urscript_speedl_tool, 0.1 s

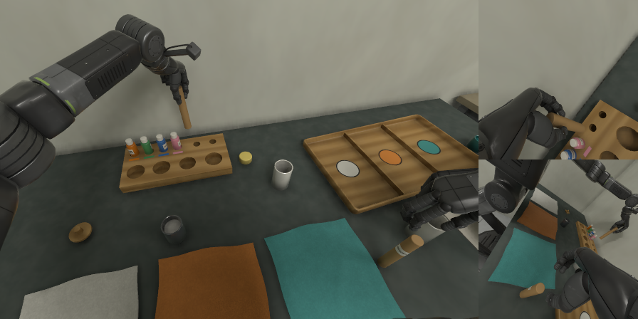R 360 382 184, -1 100 1, -99 -1 12, 46, tips 15 16 124, 24 77 125, 6 77 126, -10 40 66, -22 39 59. L -175 357 579, -1 100 0, -10 0 -100, 16, tips 14 -29 124, 24 -59 125, 6 -61 125, -10 -43 56, -22 -42 51. Base. Head -11 46. Camera 592, 0 74 67, 100 0 0

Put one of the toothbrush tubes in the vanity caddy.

speedl(in_tool([0.004, 0.003, -0.002, 0.00, 0.00, 0.00]), a=5) # right
rq_move(133) # right
set_thumb([0.000, 0.000, 0.000]) # right
set_index([0.000, 0.000, 0.000]) # right
set_middle([0.000, 0.000, 0.000]) # right
set_ring([0.000, 0.000, 0.000]) # right
set_little([0.000, 0.000, 0.000]) # right
speedl(in_tool([-0.004, 0.004, -0.002, 0.00, 0.00, 0.00]), a=5) # left
rq_move(253) # left
set_thumb([0.000, 0.000, 0.000]) # left
set_index([0.000, 0.000, 0.000]) # left
set_middle([0.000, 0.000, 0.000]) # left
set_ring([0.000, 0.000, 0.000]) # left
set_little([0.000, 0.000, 0.000]) # left
set_base([0.006, -0.014, -0.07])
set_head([0.00, 0.00])
